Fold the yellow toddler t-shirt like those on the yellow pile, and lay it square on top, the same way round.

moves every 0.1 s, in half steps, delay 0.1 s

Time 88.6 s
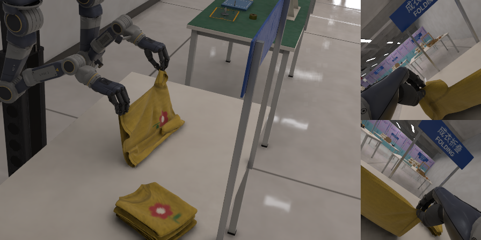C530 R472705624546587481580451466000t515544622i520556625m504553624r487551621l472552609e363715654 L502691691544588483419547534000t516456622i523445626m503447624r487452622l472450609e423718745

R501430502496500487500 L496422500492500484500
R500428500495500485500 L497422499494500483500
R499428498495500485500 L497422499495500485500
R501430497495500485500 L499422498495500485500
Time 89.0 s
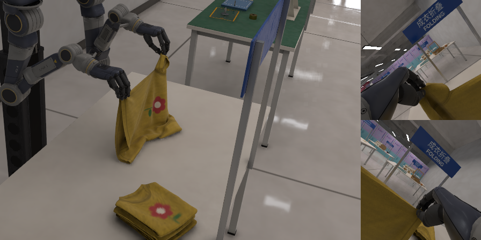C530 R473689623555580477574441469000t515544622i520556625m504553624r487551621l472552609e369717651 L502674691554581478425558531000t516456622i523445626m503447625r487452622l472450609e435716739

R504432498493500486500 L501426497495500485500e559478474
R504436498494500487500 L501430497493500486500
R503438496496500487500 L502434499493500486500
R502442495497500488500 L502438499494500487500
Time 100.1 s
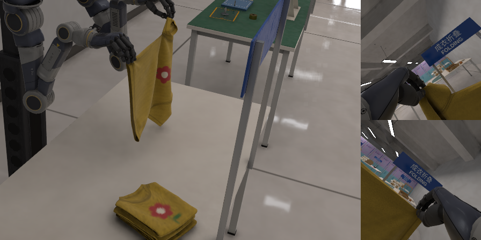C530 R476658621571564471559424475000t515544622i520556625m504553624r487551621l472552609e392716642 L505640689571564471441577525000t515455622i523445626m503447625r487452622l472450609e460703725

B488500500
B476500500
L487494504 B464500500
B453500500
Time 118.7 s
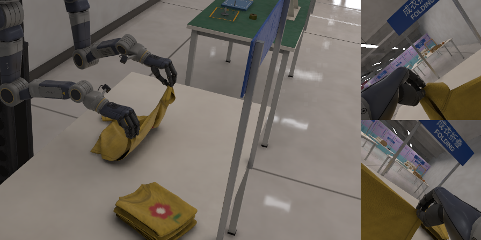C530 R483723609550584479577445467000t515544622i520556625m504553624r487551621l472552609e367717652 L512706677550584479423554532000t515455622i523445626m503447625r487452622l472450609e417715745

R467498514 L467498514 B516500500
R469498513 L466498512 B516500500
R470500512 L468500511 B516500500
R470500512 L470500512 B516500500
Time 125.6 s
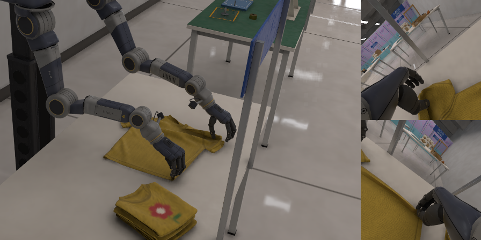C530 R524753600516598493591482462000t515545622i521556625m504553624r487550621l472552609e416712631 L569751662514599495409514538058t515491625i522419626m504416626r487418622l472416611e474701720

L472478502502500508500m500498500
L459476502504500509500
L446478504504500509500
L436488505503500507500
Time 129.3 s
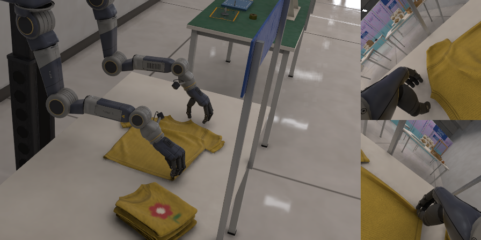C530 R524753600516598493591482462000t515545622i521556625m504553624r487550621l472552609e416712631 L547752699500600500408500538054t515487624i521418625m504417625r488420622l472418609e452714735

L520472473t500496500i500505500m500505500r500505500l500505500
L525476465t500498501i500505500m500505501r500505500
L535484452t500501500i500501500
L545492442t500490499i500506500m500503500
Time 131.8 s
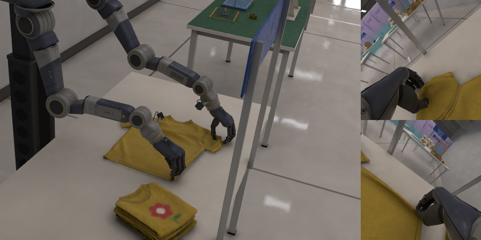C530 R524753600516598493591482462000t515545622i521556625m504553624r487550621l472552609e416712631 L570757667500600500408500538030t515477624i521432625m504431625r488431622l472429609e479696717

Lt501496499m500501499r500505500l500506500
Lt502485496i500508498m500504498r500506500l500506500
Lt502477493i499513497m500506498
Lt502481494i499511497
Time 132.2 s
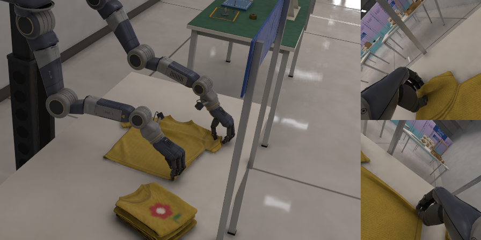C530 R524753600516598493591482462000t515545622i521556625m504553624r487550621l472552609e416712631 L570757667500600500408500538011t516464621i521440624m504436624r488438622l472436609e479696717

Lt501491498r500503500l501502500
Lt500500501i500502500m500501501r500503500l501503500
Lt500503502i500501500r500503500l500503500
Lt499505502i500500501r500503500l500503500
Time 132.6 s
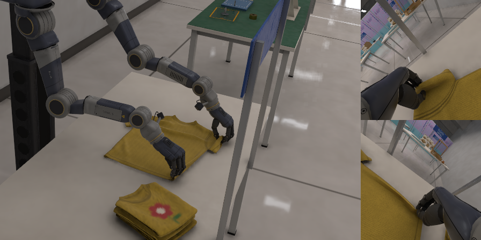C530 R524753600516598493591482462000t515545622i521556625m504553624r487550621l472552609e416712631 L570757667500600500408500538004t516460621i520442624m504439624r488441622l473439609e479696718

Lt499505502r500503500l500503500
Lt499505502
Ll500502500
Lm500501501r500501500
L496500502t501494498i500504499m500503500l500501500
L495500503t502484494i500510497m500506498r500501500
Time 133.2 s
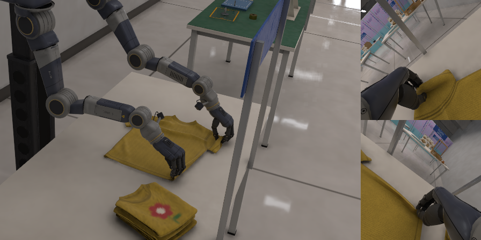C530 R524753600516598493591482462000t515545622i521556625m504553624r487550621l472552609e416712631 L570757667500600500408500538009t515464623i520441625m504439625r488444622l472442609e479696718

Lt503477490i500513495m500508497r500501500l500501500
L496498502r500502500l500501500
L496498502i499512495l500502500
L496498502t502482492i499513495r500502500
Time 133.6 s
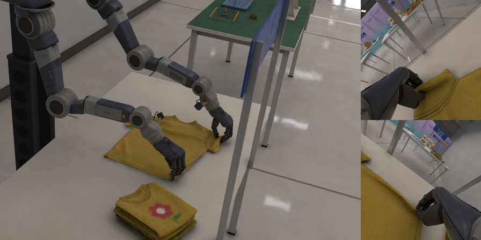C530 R524753600516598493591482462000t515545622i521556625m504553624r487550621l472552609e416712631 L569757667500600500408500538000t516458621i521443625m504446623r488445622l472443609e479697718

Lt502481492i499514495m500502500l500502500
hold
Li499515494m501503499r500501500
Lt503480491i499516494m501504499r500502500l500502500
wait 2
L496500502i498517494m500505498r500501500
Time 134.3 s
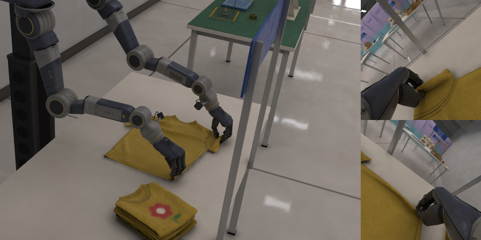C530 R524753600516598493591482462000t515545622i521556625m504553624r487550621l472552609e416712631 L569757667500600500408500538000t516457622i522443625m505447624r488449622l472447609e479697718

Ll500501500
Lr500501500
Lt502478490i498517493m500505498r500501500
Ll501501500
Li498518493
R499496503 L495494503499500498500r500501500
R503488501499500498500 L494476505497500495500
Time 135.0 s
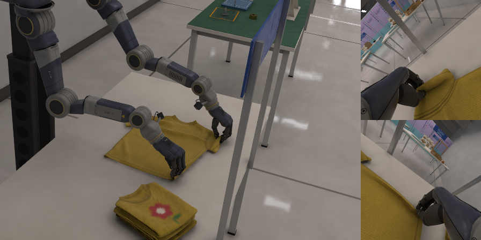C530 R524753600516598493591483462000t515545622i521556625m504553624r487550621l472552609e416712631 L569757667500600500408500538000t516457622i523443626m504448624r488450622l473449609e478698718

R505478502497500495500 L495452507496500491500m501505498l500501500
R508470503497500493500 L493434508496500487500
R508466503498500492500 L491426509495500485500t503478490
R509464500498500492500 L493424508495500485500
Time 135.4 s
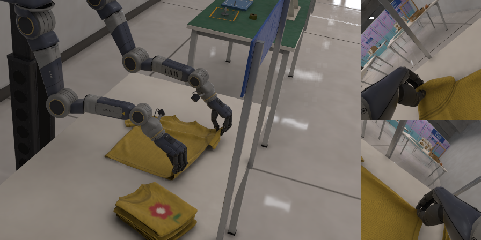C530 R526747600521597491590477462000t515545622i521556625m504553624r487550621l472552609e416712631 L568744669510599496408511538000t516457622i523443626m505448624r488451622l473450609e472703722

R507468501497500493500 L495428507495500485500m500506497r500501500
R505474502497500493500 L495440507495500489500
R503482501 L494460505497500493500t502478489i497519492
R501490502 L496480502
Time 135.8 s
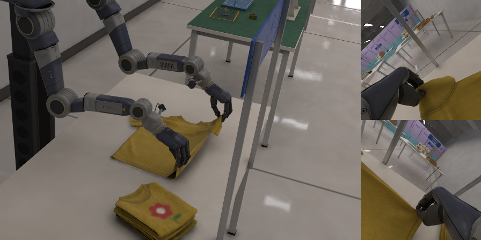C530 R528742600525596490589473462000t515545622i521556625m504553624r487550621l472552609e416712631 L567731670519598492409520537000t516457623i524443626m504448624r488452622l473450609e469705724

L498494501
Li494516493
hold
hold
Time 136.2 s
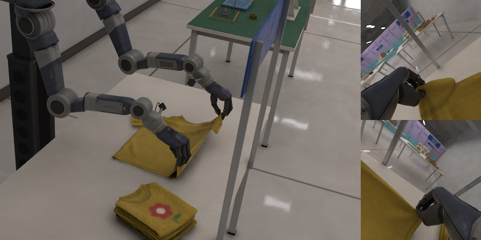C530 R528741600525596490589473462000t515545622i521556625m504553624r487550621l472552609e416712631 L568730670519598492409520537000t514456622i524445626m504448624r488452622l473450609e470705724

Li496517493
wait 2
Lt504478490
R498496501499500498500
R501484502498500496500 L496484502498500496500l500501500
R503468501498500496500 L494466505497500493500t504478489m500507497r500501500
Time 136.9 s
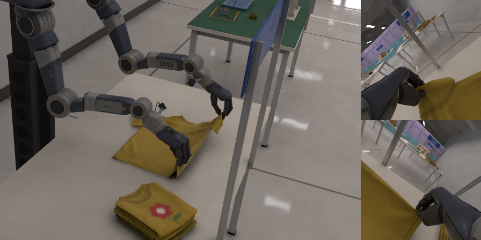C530 R528740600526596489588472463000t515545622i521556625m504553624r487550621l472552609e416712631 L567729670520598492410522537000t514456623i523445626m504448624r488452622l473450609e469705724

R505454502497500495500 L493454508498500492500
R507444501497500493500 L493446508497500490500
R510436502497498490500 L493438508495500489500i496518492
R510430502497498490500 L492432511494500487500
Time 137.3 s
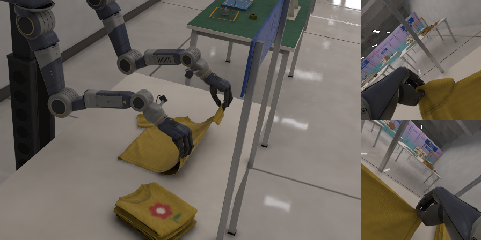C530 R531728600531594487587466464000t515545622i521556625m504553624r487550621l472552609e418711631 L566717672527596489412529536000t513456622i522444626m503448624r488453622l473451609e468706725

R508422503496500491500 L494424510495500485500
R508414503495500489500 L494418510495500485500
R510410502496500487500 L495414509495500485500t506477489
R510410502496500487500 L497412508494500483500
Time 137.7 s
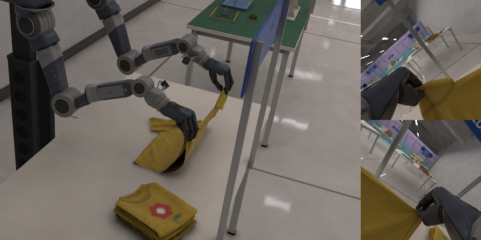C530 R533710600539591484584458465000t515545622i521556625m504553624r487550621l472552609e422709629 L566700673538591485416541535000t512456622i518443626m503448624r488453622l473451609e469706725

R512408501494500487500 L499408507493500486500
R512406501495500489500 L499406507494500487500e530480499
R510404502497500488500 L501406506496500487500
R510404502496500487500i499484494 L503408505497500488500
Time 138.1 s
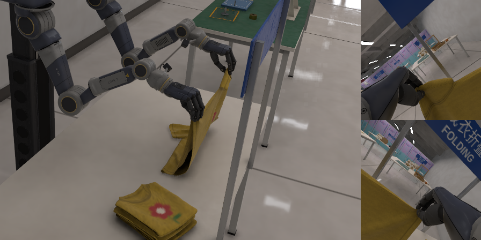C530 R537689600547586481579449467000t515545622i521556625m504553624r487550621l472552609e429705627 L567679675548586481421551533000t512456622i518443626m503448624r488453622l473451609e474702724

R510410502495500489500 L504412503495500489500
R509414500495500489500 L505416502495500489500
R509420500497500490500t503521490m501493497r500499500l500499500 L507422501496500491500
R507426501497500490500 L507428501497500490500
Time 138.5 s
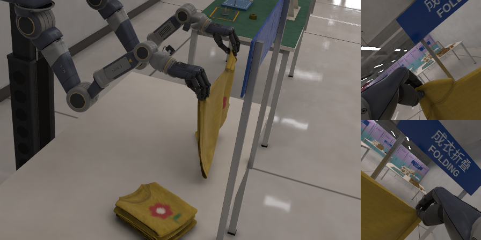C530 R540670600554581478575442469000t515545622i522555626m504553624r487550621l472551609e437699625 L569660675554581478425558531000t512456622i518443626m503448624r488453622l473451609e482695721

R504434500496500491500 L507436501497500490500
R504438498497500493500i498484493 L507442501497500493500
R504448498499500494500 L507450501497500495500
R503460501499500494500 L504460500497500495500
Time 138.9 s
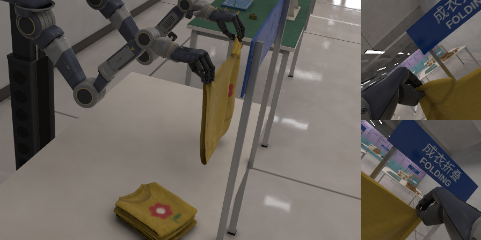C530 R541657600558578476572437470000t515545622i520556626m504553625r487549621l472551609e442693623 L571648675558578476428563530000t512456622i518443626m503448624r488453622l473451609e487689719

R501476502 L502476499
L498490501499500498500
hold
hold
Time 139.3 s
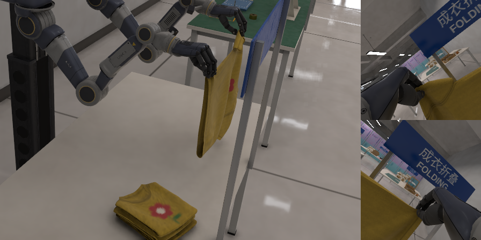C530 R542654600560577476571436470000t515545622i520556626m504553625r487549621l472551609e444692623 L572645675559577476429564529000t512456623i518443626m503448624r488453622l473451609e488687719

hold
hold
hold
hold
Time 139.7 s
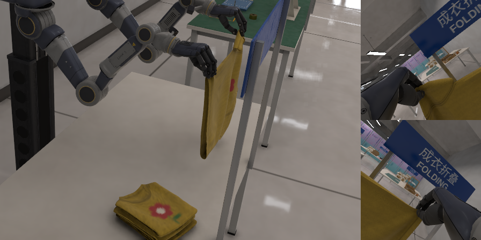C530 R542654600560577476571436470000t515545622i520556626m504553625r487549621l472551609e443692623 L572645675559577476429564529000t512456623i518443626m503448624r488453622l473451609e488687719

hold
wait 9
R496506500 L497506499
R496514500 L499514498
R498520501 L499520498
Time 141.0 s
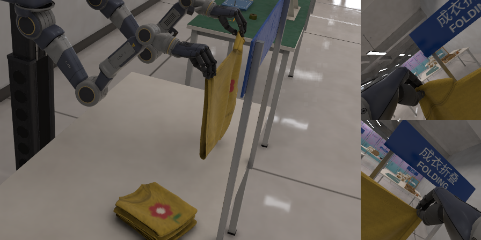C530 R542656600560577476571436470000t515545622i520556626m504553625r487549621l472551609e442693623 L572646674559577476429564529000t512456623i518443626m503448624r488453622l473451609e487688719

R496524502 L497522499
R495528503 L496522500
R488526503 L490522503501500502500
R468524511500500504500 L468520511502500504500
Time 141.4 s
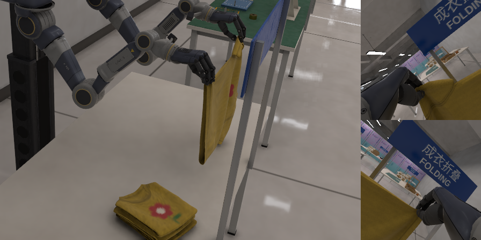C530 R541662600560577476571436470000t515545622i520556626m504553625r487549621l472551609e439697624 L571652674559577476429564530000t512456623i518443626m503448624r488453622l473451609e485692720

R443522521501500506500 L446518522502500504500
R427524529503500505500 L430518530502500504500
R421528534503500505500 L422520531503500505500
R424536532503500507500 L425528528504500509500
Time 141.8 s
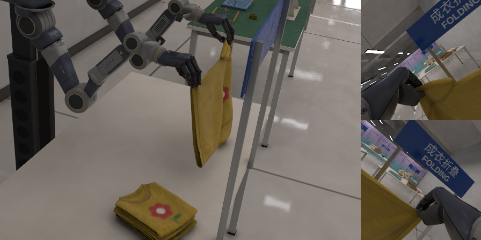C530 R527667606557579477573439469000t515546622i520556626m504553625r487549621l472551609e430704628 L557657680556579477427561531000t512456623i518443626m503448624r488453622l473451609e478699723

R433542526503500512500 L433536526503500512500
R438550523503500512500 L438542523503500512500
R441554524505500511500 L440548523505500511500
R443554525504500509500 L442550522504500509500
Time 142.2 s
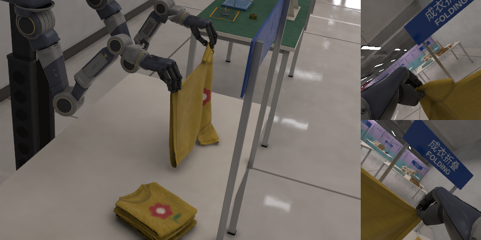C530 R513678612551584480577445467000t515546622i520556626m504553625r487549621l472551609e418711633 L543666686550584479422554532000t512456623i518443626m503448624r488453622l473451609e469706726

R446554522503500510500 L447548519504500509500
R453552518503500510500 L452546516503500507500
R460548515503500507500 L459544516503500507500
R466540512503500505500 L466540512501500506500
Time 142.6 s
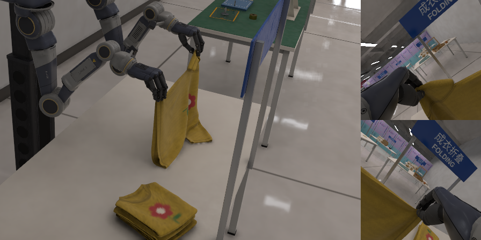C530 R502690617545587482580451466000t515546622i520556626m504553625r487549621l472551609e405715637 L533677690546587482420549534000t512456623i518443626m503448624r488453622l473451609e457712731

R474534510 L474532510501500506500
R486520507502500504500 L486516507
hold
hold
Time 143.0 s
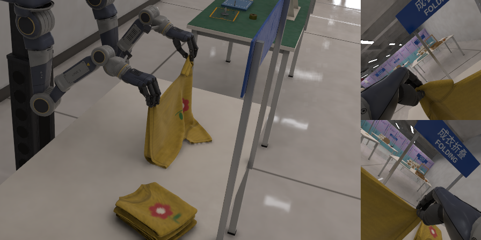C530 R499695618543588483581453465000t515546622i520556626m504553625r487549621l472551609e399716639 L529681692543588482418547534000t512456623i518443626m503448624r488453622l473451609e452714733

R497498499
hold
L496498500
hold
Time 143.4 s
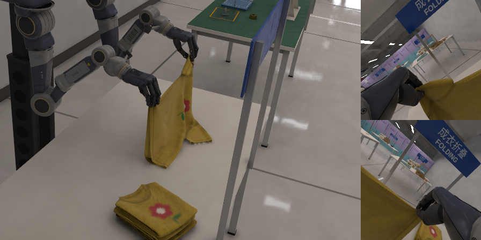C530 R499695618543588483581453465000t515546622i520556626m504553625r487549621l472551609e399716639 L529681691543588482418547534000t512456623i518443626m503448624r488453622l473451609e452714733

hold
hold
hold
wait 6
R491506504 L489508505501500502500
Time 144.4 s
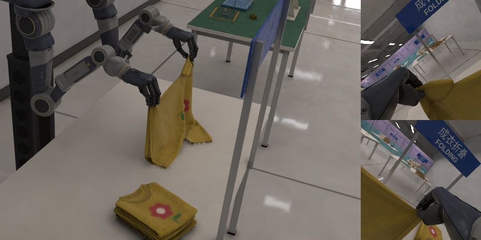C530 R499695618543588483581453465000t515546622i520556626m504553625r487549621l472551609e399716639 L529681691543588482418547534000t512456623i518443626m503448624r488453622l473451609e452714733

R484514508499500503500 L478516510502500504500
R477520511501500506500 L470522512503500505500
R472524511503500507500 L468526511503500507500
R469526510503500507500 L465530510504500509500
